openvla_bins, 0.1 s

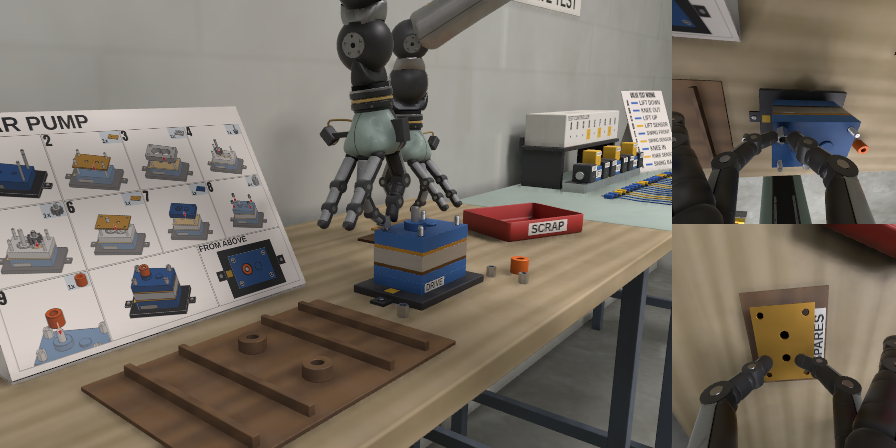R 137 -40 1197, 0 98 21, 74 14 -65, 24, tips 0 -22 145, 23 103 129, 0 20 147, -23 102 129. L 71 -17 868, 14 97 22, 67 -25 70, 9, tips 0 13 145, 23 -103 128, 0 -14 145, -23 -104 128. Base. Camera 287, -1 -98 -21

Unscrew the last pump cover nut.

128 128 128 128 128 128 49 128 128 128 128 128 128 128 128 128 128 128 128 128 128 128 122 87 119 0 128 128 128 128 128 128 128 128 128 128 128 128 128 128 128
